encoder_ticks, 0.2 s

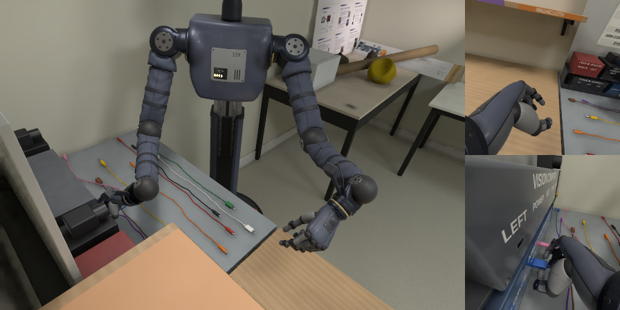R joints 22 12 -20 75 -30 -111 148, 516 -371 51, 34 -40 -85, -69 -73 7, 13, tips 17 27 107, 17 67 108, 6 43 74, -10 41 65, -21 39 59. L joints 40 16 1 64 63 -81 -6, 646 190 203, -21 -67 -71, -96 29 0, 17, tips 15 -24 125, 15 -69 125, 6 -43 74, -10 -40 66, -21 -39 60. Torso joints 761. Base. Camera 1110 37 786, -81 0 -59, -4 100 6
2300,2182,1823,2898,1704,783,3734,13,17,27,107,17,67,108,6,43,74,-10,41,65,-21,39,59,2501,2230,2057,2779,2760,1123,1980,17,15,-24,125,15,-69,125,6,-43,74,-10,-40,66,-21,-39,60,761,0,0,2048

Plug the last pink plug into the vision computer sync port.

2300,2182,1823,2903,1703,779,3732,13,17,27,107,18,68,108,6,44,74,-10,40,66,-21,39,59,2501,2230,2057,2779,2760,1123,1980,17,15,-24,125,15,-69,125,6,-43,75,-10,-40,65,-21,-39,60,761,0,0,2048
